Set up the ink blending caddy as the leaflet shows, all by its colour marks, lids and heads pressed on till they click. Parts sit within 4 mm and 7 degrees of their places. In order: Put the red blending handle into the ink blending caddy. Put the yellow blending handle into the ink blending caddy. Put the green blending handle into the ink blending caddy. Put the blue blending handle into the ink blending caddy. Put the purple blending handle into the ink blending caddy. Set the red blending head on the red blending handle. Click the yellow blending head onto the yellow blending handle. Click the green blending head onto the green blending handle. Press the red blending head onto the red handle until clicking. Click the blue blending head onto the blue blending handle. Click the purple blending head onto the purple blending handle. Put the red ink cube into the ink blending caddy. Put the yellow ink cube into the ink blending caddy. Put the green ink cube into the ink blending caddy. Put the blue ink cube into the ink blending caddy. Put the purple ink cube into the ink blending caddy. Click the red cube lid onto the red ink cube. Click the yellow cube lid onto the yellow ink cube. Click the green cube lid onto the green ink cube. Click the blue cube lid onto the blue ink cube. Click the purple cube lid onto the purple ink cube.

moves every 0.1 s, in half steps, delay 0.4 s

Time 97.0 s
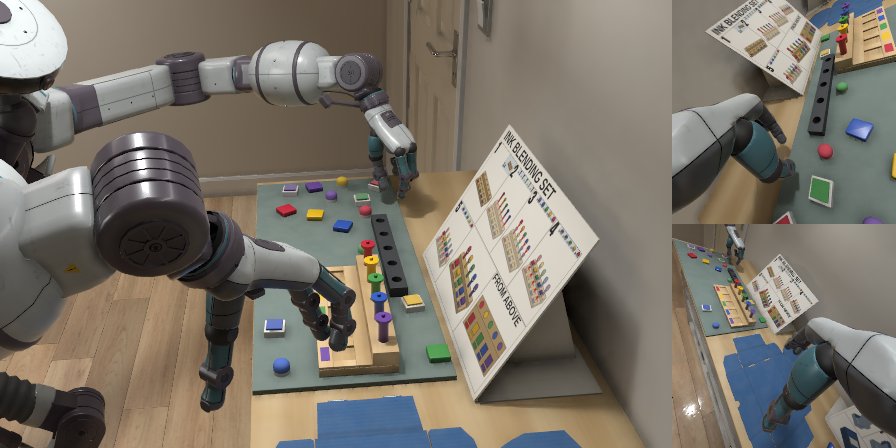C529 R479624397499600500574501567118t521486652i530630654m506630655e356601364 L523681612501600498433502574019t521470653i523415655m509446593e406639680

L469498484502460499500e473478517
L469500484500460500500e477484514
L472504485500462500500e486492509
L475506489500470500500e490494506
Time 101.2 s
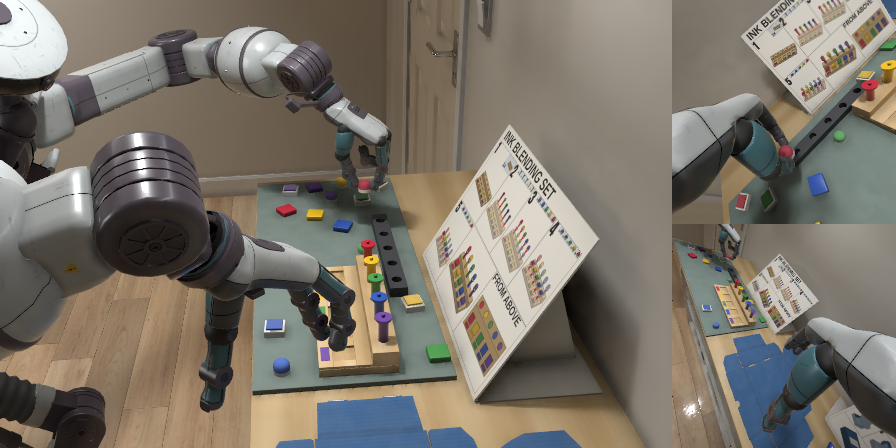C529 R479624397499600500574501567118t521486652i530630654m506630655e356601364 L509666590503600500403502523009t521465653i524424655m509446583e404627682

L500492388m500499499e566486432
L498504389e561492433
L499510396e555494435
L499518415e545498444
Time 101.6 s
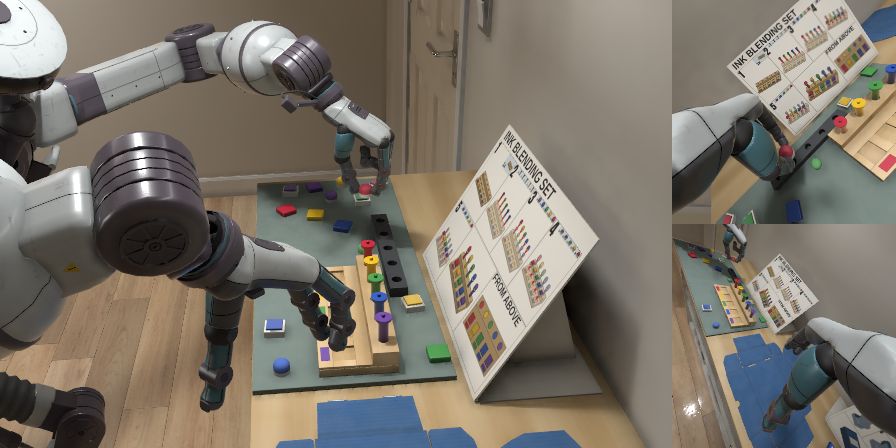C529 R479624397499600500574501567118t521486652i530630654m506630655e356601364 L509660568503600500403502523010t521465653i524424655m509445580e416622672

L500520438
L498520463
L497522481
L499516493
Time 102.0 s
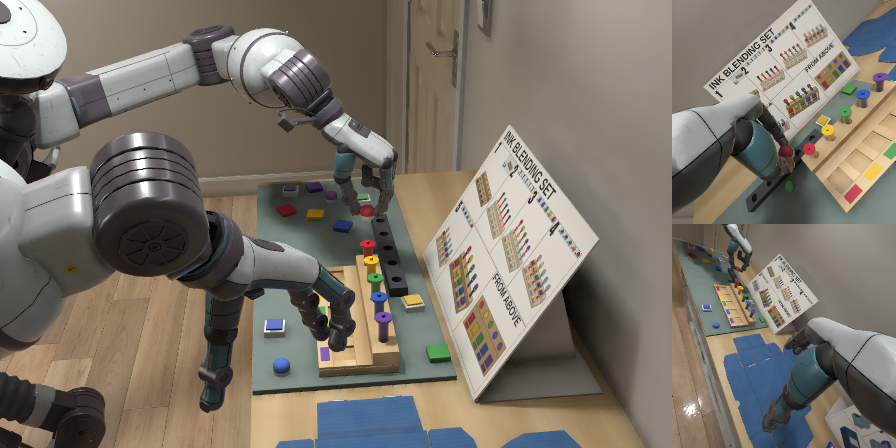C529 R479624397499600500574501567118t521486652i530630654m506630655e356601364 L509661547502600500403502523010t521465653i524424655m509444579e429620658

L502514499
hold
hold
hold
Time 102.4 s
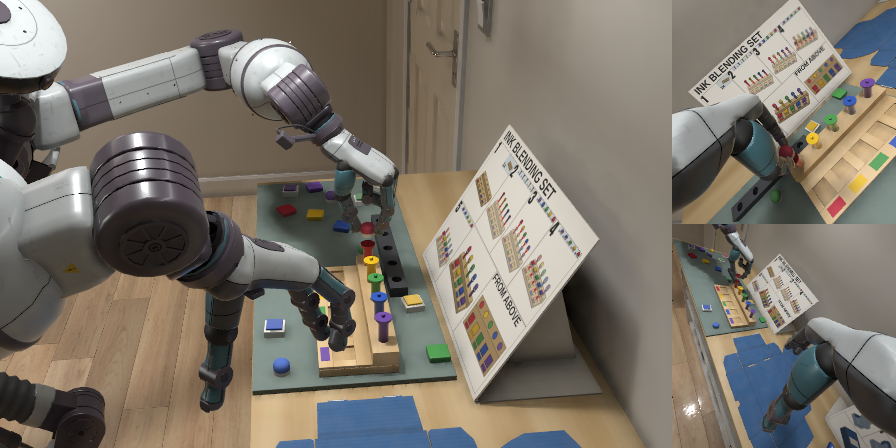C529 R479624397499600500574501567118t521486652i530630654m506630655e356601364 L508665540503600500403502523010t521465653i524424655m509444579e434621652

L500506500t503484496i502514496
L503512500498500501500t504475493i503523492m500500501
L503516500t505471491i505527490
L502514499i505528489m500500499
L500516500m500500499
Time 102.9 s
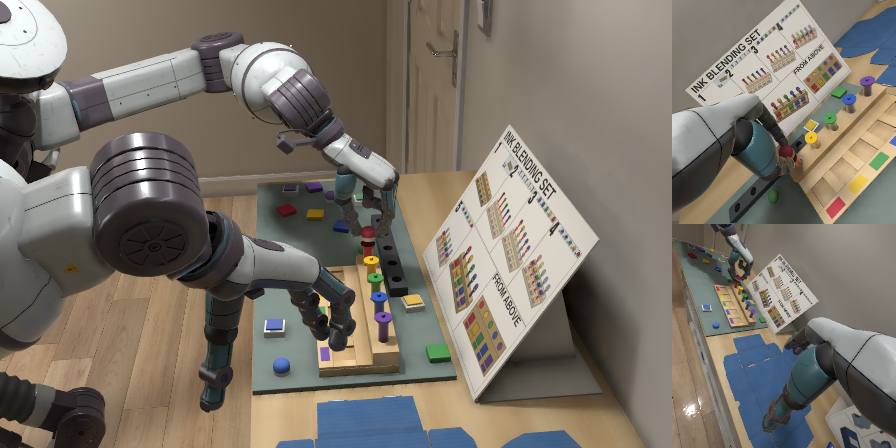C529 R479624397499600500574501567118t521486652i530630654m506630655e356601364 L508666540503600500403503523010t521465653i524424655m509444579e434622652

L500520500t505472490
L500524500
L501528502
Lt504472491
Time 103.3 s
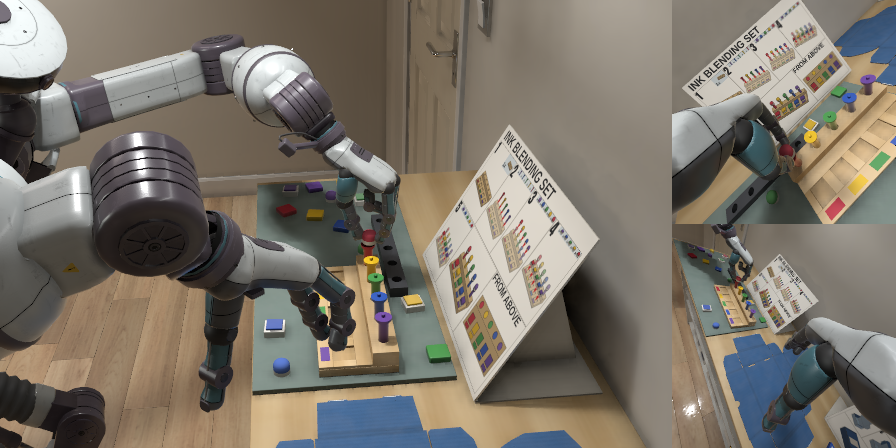C529 R479624397499600500574501567118t521486652i530630654m506630655e356601364 L509668540502600500403502523008t520464653i525425655m509444579e434624652

L501526502
hold
hold
hold
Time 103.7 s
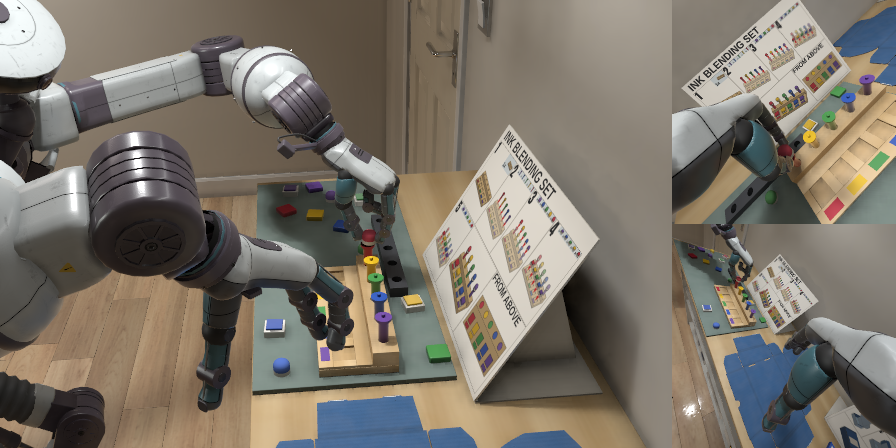C529 R478624397499600500574500567118t521486652i530630654m506630655e356601364 L509668539503600499403503524008t520463652i524424655m509444579e434624652

L501520502
L501512502
L501504502
L501496502e498490501
L501490502
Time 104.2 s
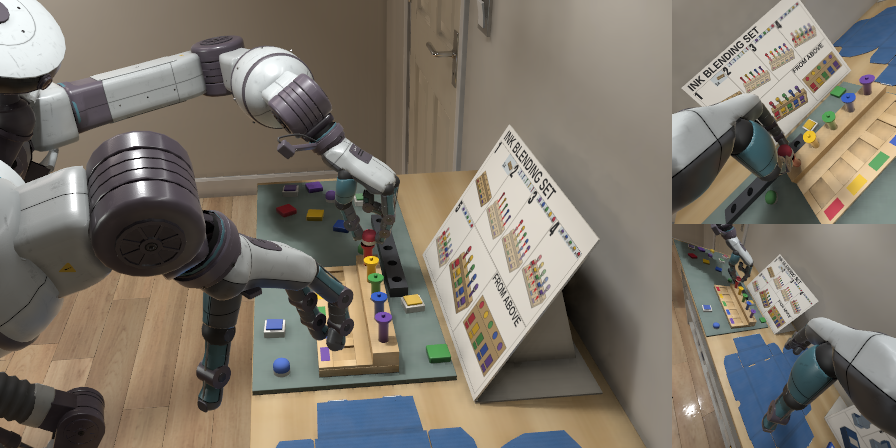C529 R478624397499600500574500567118t521486652i530630654m506630655e356601364 L509668539503600499403503523008t519463652i524424655m509444579e434624652

L500488500
L500490500
hold
hold
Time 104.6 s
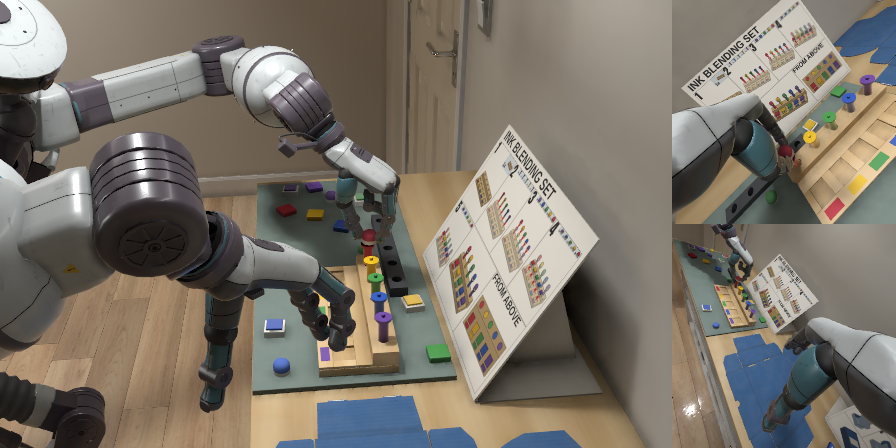C529 R479624397499600500574501567118t521486652i530630654m506630655e356601364 L509668539502600500403502523008t519464653i524425655m509444579e434623652

hold
L500506500
L500512500
L500516500
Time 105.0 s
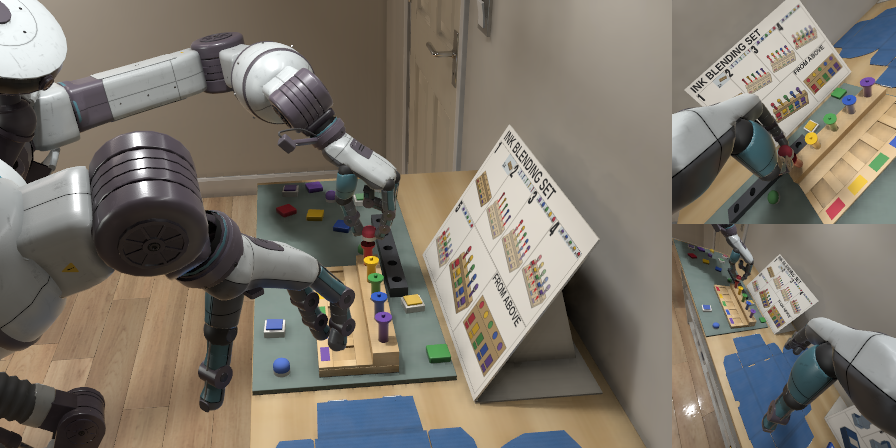C529 R479624397499600500574501567118t521486652i530630654m506630655e356601364 L509666540502600500403502523008t519464653i524425655m509444579e434622652

L500516500
L500516500
L500522500
L500526500
L501528502
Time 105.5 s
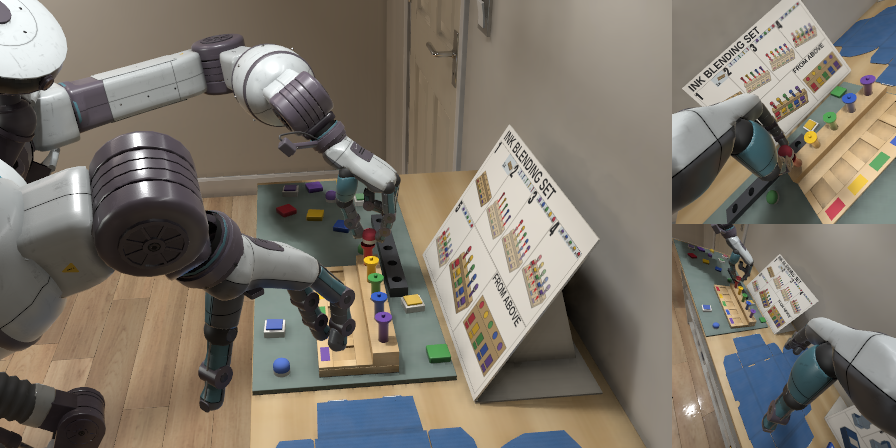C529 R479624397499600500574501567118t521486652i530630654m506630655e356601364 L509668540502600500403502523008t519464653i524425655m509444579e434623652

L501528502
L501528502
hold
hold
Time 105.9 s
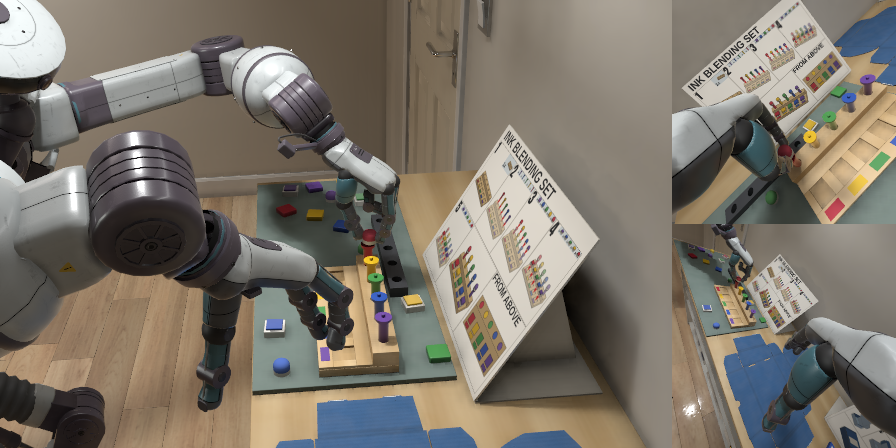C529 R478624397499600500574500567118t521486652i530630654m506630655e356601364 L509668540503600499403503523008t518463653i524424655m509444579e434624652

L501522502
L501514502
L501506502
L500498500e498490501
L500492500
L500490500
L500490500
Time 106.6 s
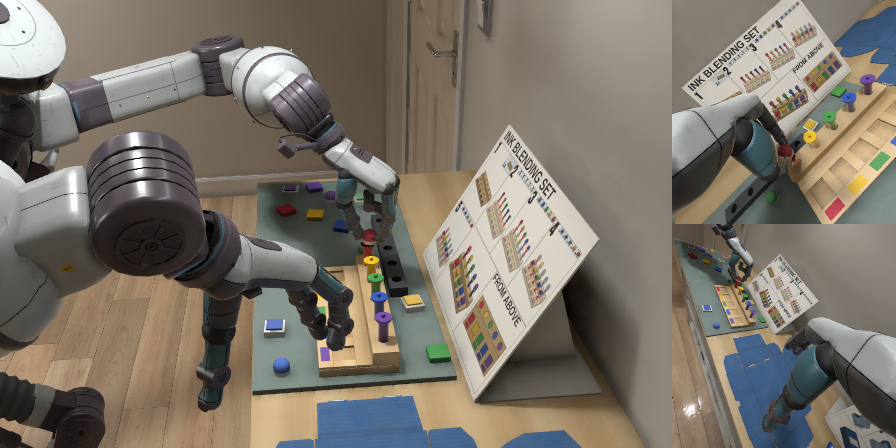C529 R478624397499600500574500567118t521486652i530630654m506630655e356601364 L509668540503600500403503523008t518463652i524424655m509444579e434624652

hold
L500500500502500499500
hold
L500500500
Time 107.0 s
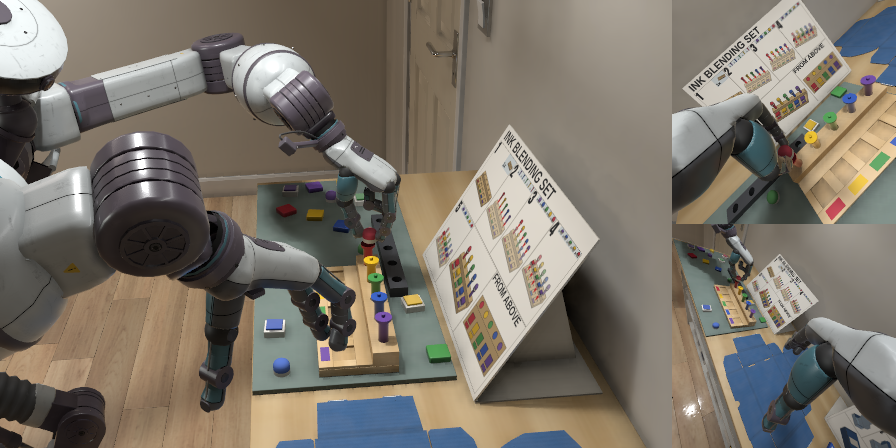C529 R479624397499600500574501567118t521486652i530630654m506630655e356601364 L509667540502600500403502523008t519463653i524425655m509444579e434622652

L500502500
L497508500503500497500
L497514500
L499516498
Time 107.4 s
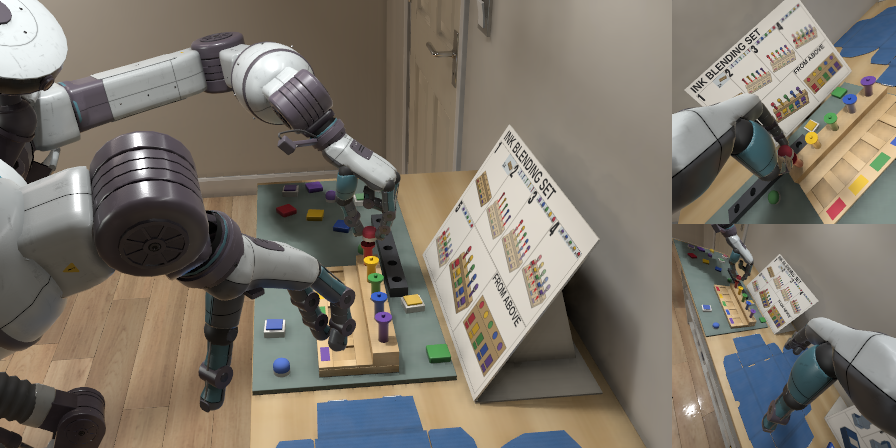C529 R479624397499600500574501567118t521486652i530630654m506630655e356601364 L509666540503600500403502523008t519463653i524425655m509444579e434622652

L500514500
L500518500
L501524502
L501528502
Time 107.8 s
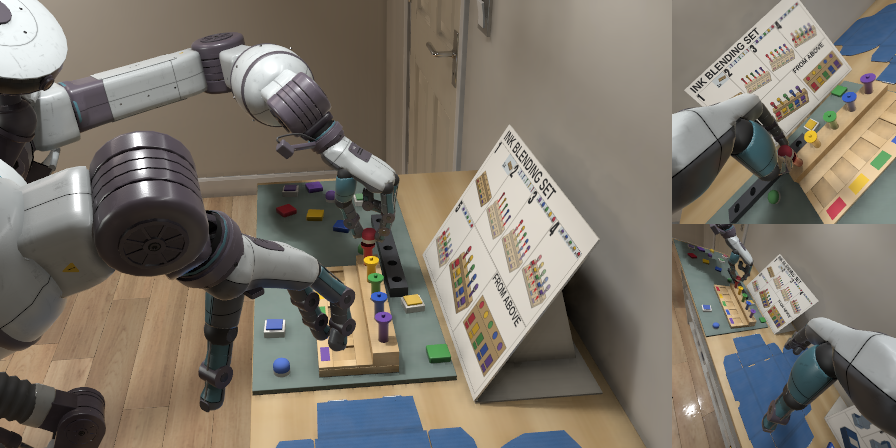C529 R479624397499600500574501567118t521486652i530630654m506630655e356601364 L509668540504600502403503524008t519463653i524425655m509444579e434622651

L501528502
hold
hold
L501522502
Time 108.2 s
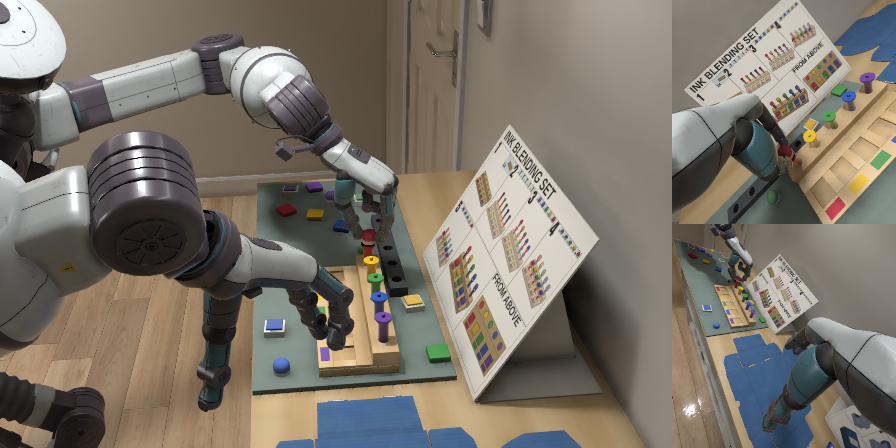C529 R478624397499600500574500567118t521486652i530630654m506630655e356601364 L509668540504600501403504523008t518463652i524424655m509444579e434623651

L501514502
L501506502
L501498502
L500492500e500488497
L500490500
